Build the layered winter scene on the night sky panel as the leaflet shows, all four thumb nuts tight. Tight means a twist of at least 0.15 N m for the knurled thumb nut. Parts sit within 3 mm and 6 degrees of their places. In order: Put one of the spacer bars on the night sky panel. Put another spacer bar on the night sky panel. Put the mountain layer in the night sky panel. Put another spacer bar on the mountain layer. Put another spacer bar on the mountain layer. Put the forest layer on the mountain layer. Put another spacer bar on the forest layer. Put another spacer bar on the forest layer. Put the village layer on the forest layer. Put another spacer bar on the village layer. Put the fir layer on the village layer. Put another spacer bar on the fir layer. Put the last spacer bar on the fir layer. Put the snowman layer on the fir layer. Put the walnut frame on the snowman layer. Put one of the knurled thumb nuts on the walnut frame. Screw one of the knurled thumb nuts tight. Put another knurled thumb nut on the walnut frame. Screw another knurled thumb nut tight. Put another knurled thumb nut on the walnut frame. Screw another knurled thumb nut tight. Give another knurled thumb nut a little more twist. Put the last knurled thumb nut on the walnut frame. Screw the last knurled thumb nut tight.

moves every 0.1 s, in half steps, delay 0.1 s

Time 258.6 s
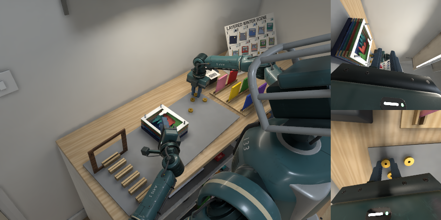C543 R548719512499600500582500442023e607643472 L501676421486510599520403512024e477679299

L438492466493518522500
L443494469496520524500
L446494472496520526500
L451494475498520525500
L455496478500520523500
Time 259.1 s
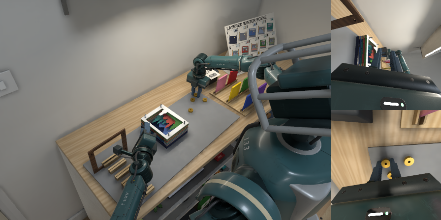C543 R548719512499600500582500442023e607643472 L485674411501514599544411512024e472659283

L458498482501520522500
L460500481502520524500
L460500481502520524500
L462500481501520522500
L464502480501520522500
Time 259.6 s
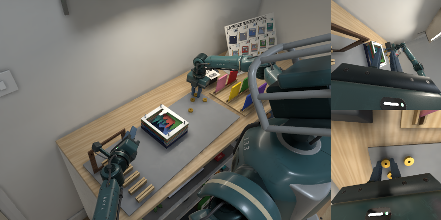C543 R548719512499600500582500442023e607643472 L473673406517515597564423501024e472650279

L462502481502520524500
L463500483504520524500
L463500483503522522500
L462502481501522522500
L462500481502520524500
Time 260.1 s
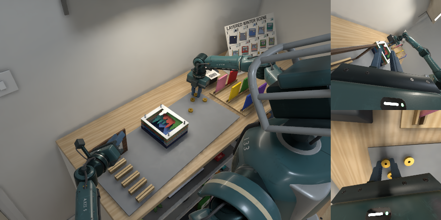C543 R548719512499600500582500442023e607643472 L463674400532519593578439485024e471649280

L465500482502520524500
L463502483503520522500
L460502481503520522500
L460502481502520524500
L462502481502520524500
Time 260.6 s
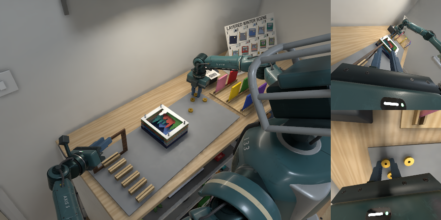C543 R548719512499600500582500442023e607643472 L452674395545525585585459467024e469649286

L462502481501520522500
L460502481501520522500
L460502481504520524500
L463504483504520524500
L465504484502522524500
